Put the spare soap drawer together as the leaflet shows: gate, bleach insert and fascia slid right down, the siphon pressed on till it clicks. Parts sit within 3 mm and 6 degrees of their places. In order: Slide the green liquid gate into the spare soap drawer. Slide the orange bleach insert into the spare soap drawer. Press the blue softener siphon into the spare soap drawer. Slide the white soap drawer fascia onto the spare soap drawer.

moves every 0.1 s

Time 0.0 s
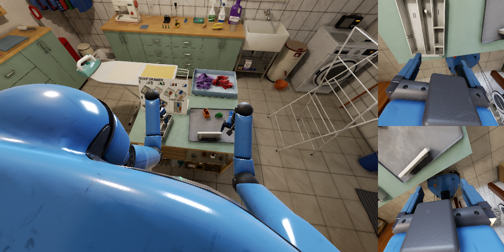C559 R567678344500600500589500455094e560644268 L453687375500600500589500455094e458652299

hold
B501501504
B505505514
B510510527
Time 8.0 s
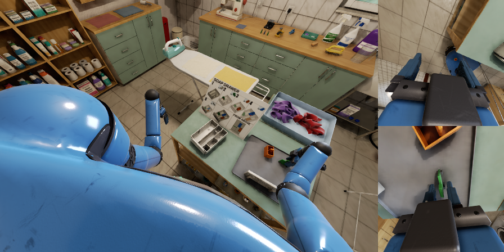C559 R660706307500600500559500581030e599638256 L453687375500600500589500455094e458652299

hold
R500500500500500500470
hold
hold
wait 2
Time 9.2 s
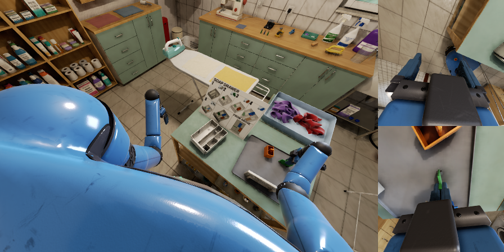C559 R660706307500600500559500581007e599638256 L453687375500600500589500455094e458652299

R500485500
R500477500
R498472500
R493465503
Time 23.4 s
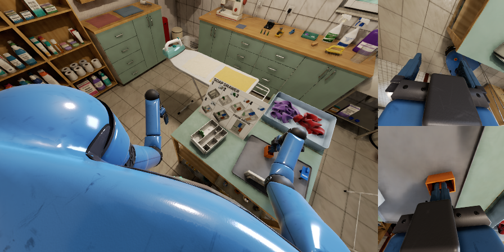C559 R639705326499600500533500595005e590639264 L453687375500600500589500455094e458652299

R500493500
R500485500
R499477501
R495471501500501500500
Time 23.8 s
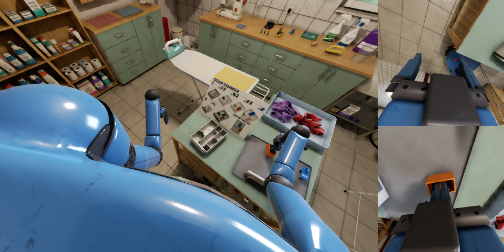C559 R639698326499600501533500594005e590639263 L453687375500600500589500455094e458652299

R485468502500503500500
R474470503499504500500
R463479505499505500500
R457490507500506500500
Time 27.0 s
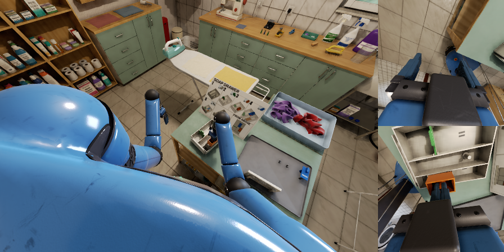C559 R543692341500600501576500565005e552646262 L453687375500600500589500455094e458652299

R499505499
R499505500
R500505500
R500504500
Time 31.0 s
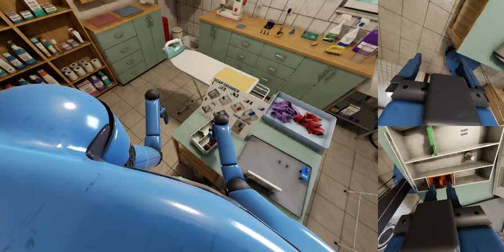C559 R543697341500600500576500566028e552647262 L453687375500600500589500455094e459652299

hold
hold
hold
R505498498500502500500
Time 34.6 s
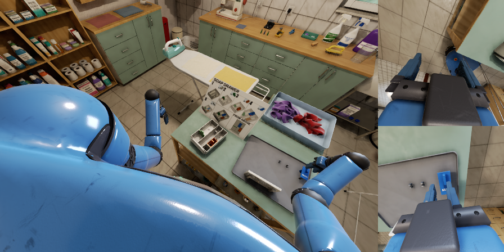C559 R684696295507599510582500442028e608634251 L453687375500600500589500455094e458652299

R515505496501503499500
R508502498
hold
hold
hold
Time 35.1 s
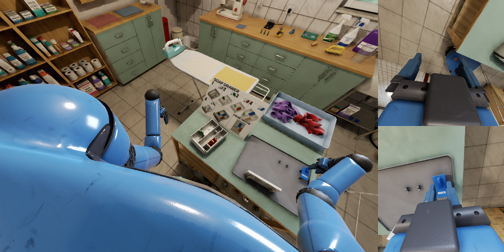C559 R687697294508599510581500441028e612632251 L453687375500600500589500455094e459652299

hold
hold
R499502501
R498504501
R498506501
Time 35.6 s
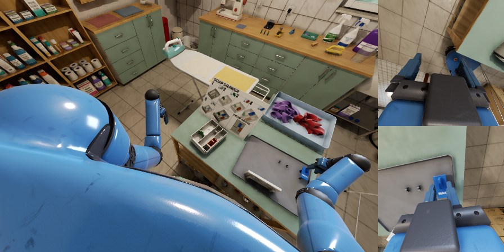C559 R686698294508599510581500441028e611632251 L453687375500600500589500455094e458652299

R498509501
R498511501
R498511501
R499511501
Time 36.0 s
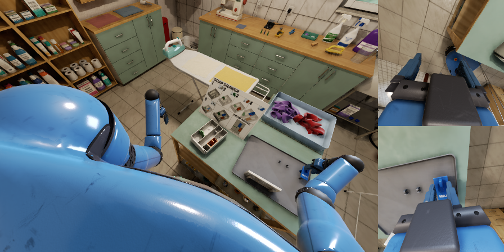C559 R685703295508599510581500441028e611632251 L453687375500600500589500455094e458652299

R499510500499499500500
R499507500
R500505500500500500500
hold
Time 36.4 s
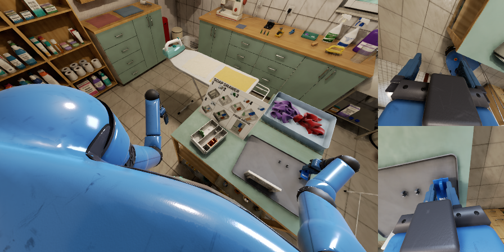C559 R685706295507599510581500441028e612631252 L453687375500600500589500455094e458652299

R500501499
R500500500500500500472
hold
hold
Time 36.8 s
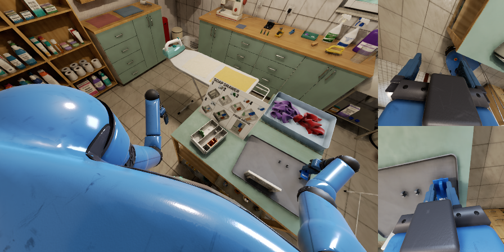C559 R685706295507599510581500441027e612631252 L453687375500600500589500455094e458652299

hold
hold
hold
hold
hold
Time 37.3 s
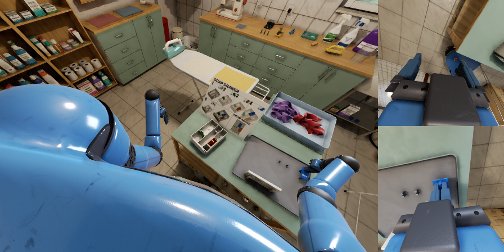C559 R685706295507599510581500441007e612631252 L453687375500600500589500455094e458652299

R500493499
R500485499
R499477500
R496471502
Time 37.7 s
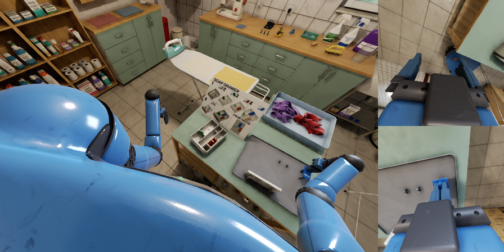C559 R685701295508599510581500441007e611632251 L453687375500600500589500455094e458652299

R488467507500501500500
R478468512
R468478517500501501500
R460489521500502501500
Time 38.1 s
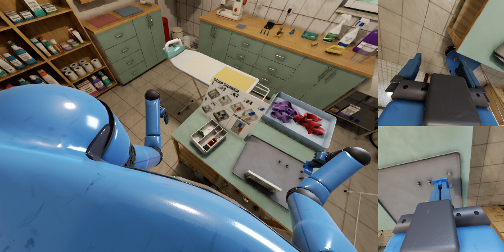C559 R677688300508599510580500440007e604637252 L453687375500600500589500455094e458652299

R457496523500502500500
R458498522500502500500
R458500522500502501500
R458501522500502501500
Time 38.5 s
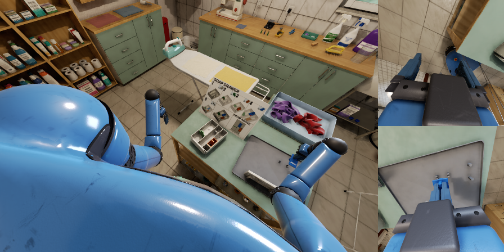C559 R658687310508599509578499438007e593642253 L453687375500600500589500455094e459652299

R458500522500502500500
R458500522500502500500
R458500523500502501500
R458500522500502501500
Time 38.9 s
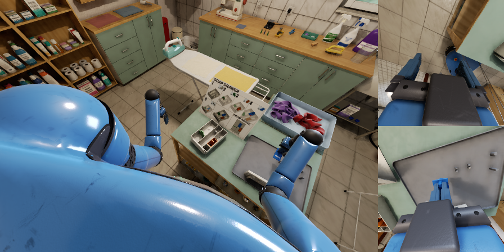C559 R640687320509599509576499435007e584646254 L453687375500600500589500455094e459652299

R459500521500502500500
R459501521500502500500
R459500522
R458500521501502501500
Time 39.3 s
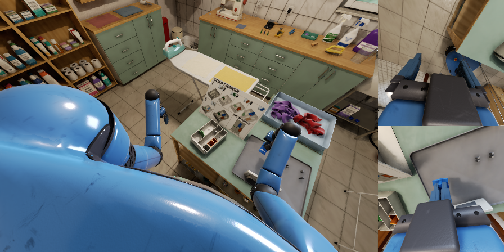C559 R621687329509599508574499433007e577647257 L453687375500600500589500455094e458652299

R458500521
R458501522500502500500
R459500522500502500500
R459500522500502500500
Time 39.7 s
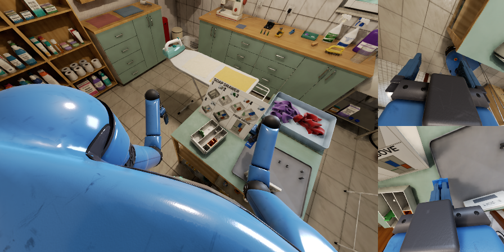C559 R603687339509599508572499431007e570647260 L453687375500600500589500455094e459652299

R459500522500502501500
R458499522500502501500
R458499521501502500500
R458499521501502500500
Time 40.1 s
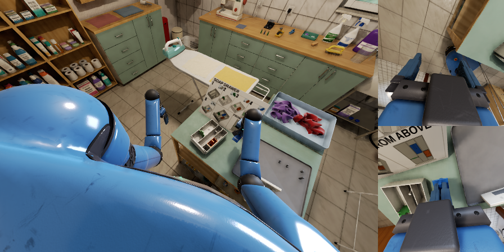C559 R584687348509599508570499428007e565644266 L453687375500600500589500455094e458652299

R459500521500502501500
R459499522500502501500
R459500522500502500500
R460501522500502500500
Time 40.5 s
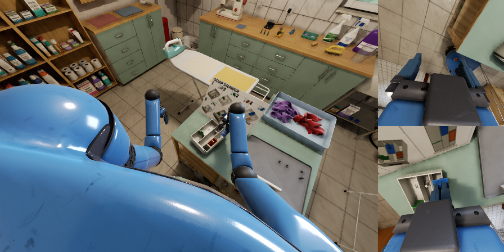C559 R566688358510599507567499426007e558640274 L453687375500600500589500455094e459652299

R465504519
R472508514501501500500
R483511508
R492512504
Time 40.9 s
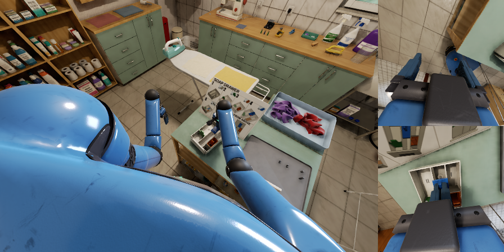C559 R554691364510599508566499425007e553635280 L453687375500600500589500455094e459652298

R498507501
R500502500
hold
hold
R500501499
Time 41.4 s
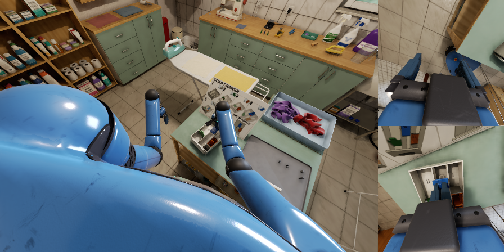C559 R553693365510599508566500425007e553635280 L453687375500600500589500455094e458652299

R500502498499501501500
R500504498
R500504499499500500500
R500505499
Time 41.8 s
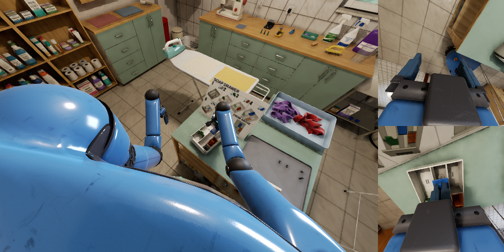C559 R554695364509599506565499424007e553635280 L453687375500600500589500455094e458652299

R500504500
hold
hold
hold
R500501500
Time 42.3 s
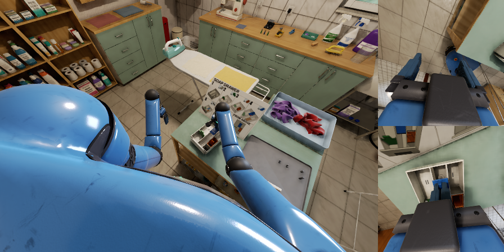C559 R554696364509599506565499424007e553635280 L453687375500600500589500455094e459652299

R500503500
R500504500
R500504500
R500504500
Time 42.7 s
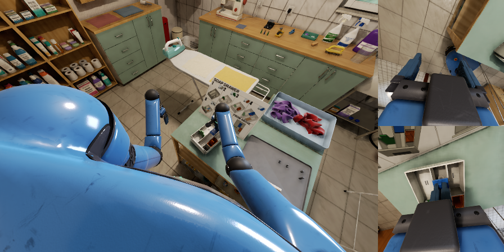C559 R554697364509599506565499424007e553635281 L453687375500600500589500455094e459652299

R500505500
R500506500
R499506500
R499506500
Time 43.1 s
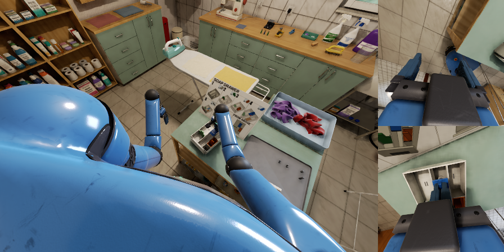C559 R553700365509599506565499424007e553634281 L453687375500600500589500455094e459652299

R500507500
R500506500
R500505500
R500504499
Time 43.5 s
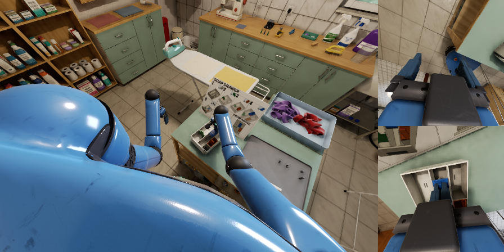C559 R553703365509599506565499424007e553634281 L453687375500600500589500455094e459652299

R500504499
R500504500
R500503500
hold
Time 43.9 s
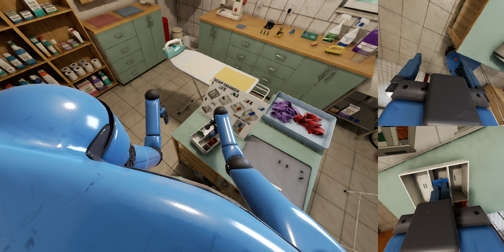C559 R553704365509599507565499424007e553634282 L453687375500600500589500455094e459652299

hold
R500503500
R500505500
R500506500
R500507500
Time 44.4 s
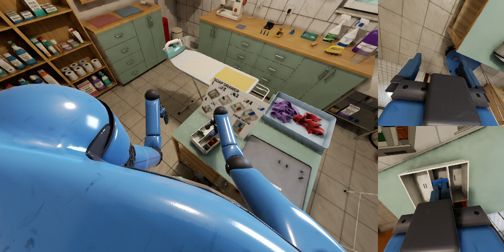C559 R554704365509599507565499424007e553634283 L453687375500600500589500455094e459652299

R500509499
R500510499
R500511499
hold
R501512499
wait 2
R500513499
R500514499
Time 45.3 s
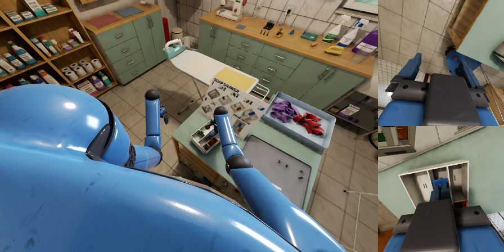C559 R554704366509599507565499424007e553634283 L453687375500600500589500455094e459652300

R500516499
R500517499
hold
hold
hold
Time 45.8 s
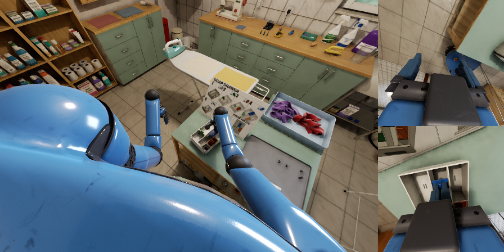C559 R554705366510599508565499424007e553633284 L453687376500600500589500455094e459652300

R500513499
R500511499
R500508499
R500505499
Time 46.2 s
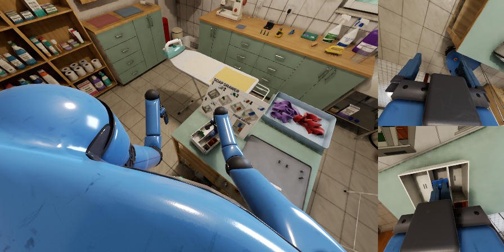C559 R554705365510599508565499424007e553634282 L453687375500600500589500455094e459652299

R500502499
R500500499
R500499499
R500498499
R500497499
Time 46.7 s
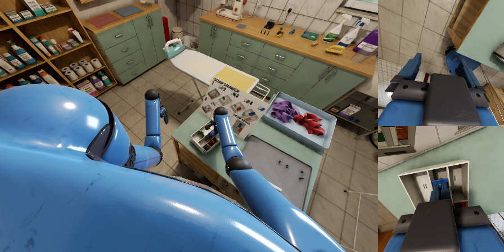C559 R554705364510599507565499424007e553635281 L453687375500600500589500455094e458652299

R500496500
hold
R499497500
hold
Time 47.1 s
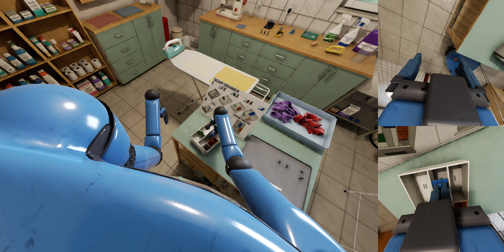C559 R554704364510599507565499424007e553634281 L453687375500600500589500455094e458652298

hold
R500500499
R500501499
R500502499
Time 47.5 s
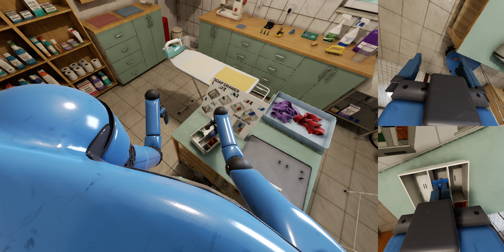C559 R554705364510599507565499424007e553634281 L453687375500600500589500455094e458652299

R500501499499500501514
R500501499499500500509
hold
hold
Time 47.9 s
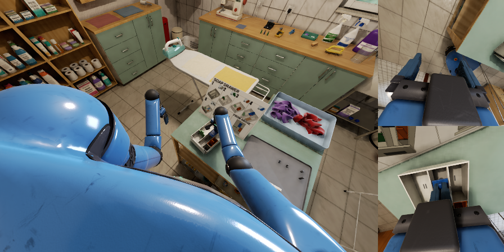C559 R554705365510599507565499424012e553634281 L453687375500600500589500455094e459652299

hold
hold
R500499500
R500496500
R500492500
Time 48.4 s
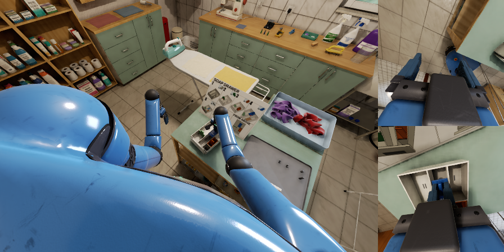C559 R554704364510599506565499424016e553634281 L453687375500600500589500455094e459652299

R499488500
R499486500500500500508
R500485499
R500486499500500500516
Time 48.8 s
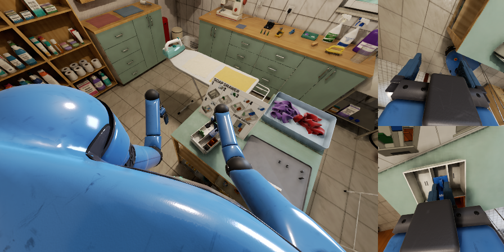C559 R553699364510599507565499424017e553635281 L453687375500600500589500455094e459652299

R500489500
R500492500
R500495500
hold
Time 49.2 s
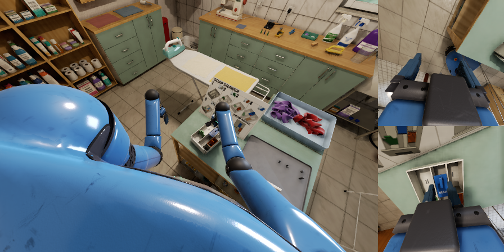C559 R553695364510599507565499424032e553635280 L453687375500600500589500455094e459652299

hold
hold
R504499494500502501508
R509498488500505501500
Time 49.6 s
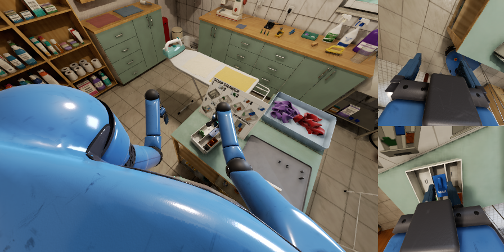C559 R555695363509599506564499423032e553635279 L453687375500600500589500455094e459652298

R513498481499508500500
R517497475499510500500
R522496468500513501500
R525496462500516502500
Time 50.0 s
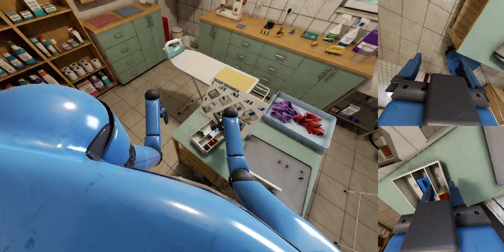C559 R563693351509600505549500413040e556642270 L453687375500600500589500455094e459652299

R527497460499517502500
R527498460499517501500
R526499460499517501500
R526499460499517501500
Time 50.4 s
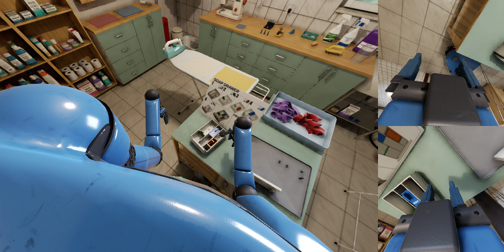C559 R574692333507600502526500403040e560649256 L453687375500600500589500455094e458652299

R526499461499517501500
R526500461499518501500
R527500461499518501500
R527500461499517501500
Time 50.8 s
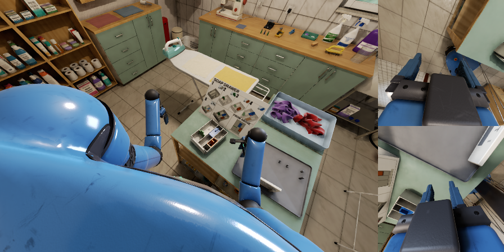C559 R586692316505600500499500400040e562653243 L453687375500600500589500455094e458652299

R527500460500517501500
R526501460500517501500
R526501461500517501500
R526501462500517501500
